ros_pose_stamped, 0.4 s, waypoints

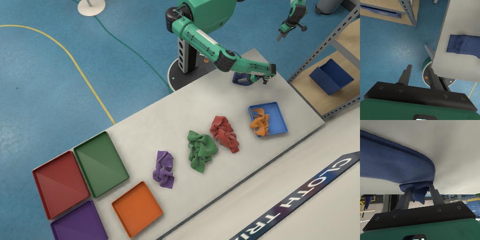R 476 50 813, -54 -46 -70, 65 -76 0, 50. L 419 405 942, 0 0 -100, 0 -100 0, 44. Base. Camera 919 -716 2015, -31 17 -94, 52 85 -1
right_pose: {position: {x: 0.4764, y: 0.0498, z: 0.8130}, orientation: {x: 0.867, y: 0.318, z: -0.361, w: 0.133}}
right_gripper: {position: 0.0500}
left_pose: {position: {x: 0.4191, y: 0.4055, z: 0.9418}, orientation: {x: 1.000, y: 0.001, z: -0.002, w: 0.001}}
left_gripper: {position: 0.0440}
base: {forward: 0.0000, left: 0.0000, turn_left: 0.000}

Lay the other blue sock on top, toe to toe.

right_pose: {position: {x: 0.4860, y: 0.0571, z: 0.8613}, orientation: {x: 0.902, y: 0.331, z: -0.258, w: 0.096}}
right_gripper: {position: 0.0600}
left_pose: {position: {x: 0.4191, y: 0.4054, z: 0.9418}, orientation: {x: 1.000, y: 0.001, z: -0.002, w: 0.001}}
